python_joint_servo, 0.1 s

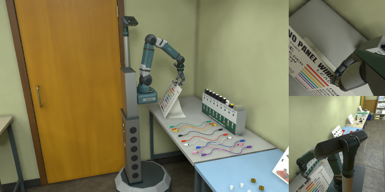R joints -9 3 126 51 16, 379 77 257, -60 7 -80, 79 -10 -60, 0, tips 14 44 123, 17 56 123, 3 56 125. Torso joints 716. Base. Camera -444 -1901 812, 24 92 -30, 97 -26 -3
arm.servo_j([-0.164, 0.056, 2.194, 0.894, 0.285])
arm.gripper.move(0.000)
arm.move_thumb(0.014, 0.044, 0.123)
arm.move_index(0.017, 0.056, 0.123)
arm.move_middle(0.003, 0.056, 0.125)
torso.move(0.716)
base.move(0.000, 0.000, 0.000)

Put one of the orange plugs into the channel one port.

arm.servo_j([-0.167, 0.037, 2.199, 0.909, 0.289])
arm.move_thumb(0.020, 0.076, 0.103)
arm.move_index(0.020, 0.038, 0.114)
arm.move_middle(0.005, 0.042, 0.118)
